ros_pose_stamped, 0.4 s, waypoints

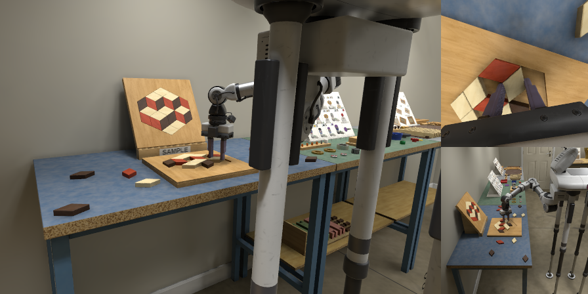R 650 -77 35, 0 0 -100, -86 -50 -1, 37. Base. Camera -232 492 300, 81 -54 -21, -55 -84 2
pose: {position: {x: 0.6502, y: -0.0768, z: 0.0348}, orientation: {x: -0.867, y: 0.498, z: -0.001, w: 0.002}}
gripper: {position: 0.0372}
base: {forward: 0.0000, left: 0.0000, turn_left: 0.000}

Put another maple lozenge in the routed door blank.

pose: {position: {x: 0.6502, y: -0.0768, z: 0.0338}, orientation: {x: -0.863, y: 0.504, z: -0.001, w: 0.003}}
gripper: {position: 0.0522}
base: {forward: -0.0002, left: -0.0003, turn_left: 0.000}
